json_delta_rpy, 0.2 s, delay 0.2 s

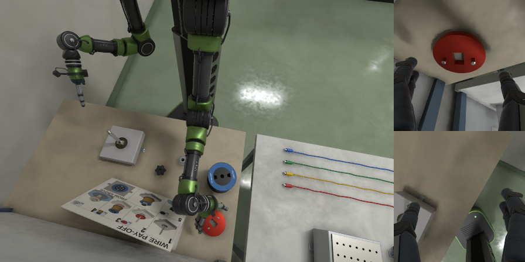R 473 -235 1066, 34 -6 -94, -45 -88 -11, 126, tips 0 -75 146, 12 74 147, -12 74 147. L 473 618 926, 17 42 -89, -97 25 -6, 126, tips 0 75 145, 12 -74 147, -12 -74 147. Base. Camera 489 556 1836, -29 -27 -92, -67 74 -1

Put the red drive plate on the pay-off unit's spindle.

{"left": {"position": {"x": 2.8, "y": 4.4, "z": -4.0}}}
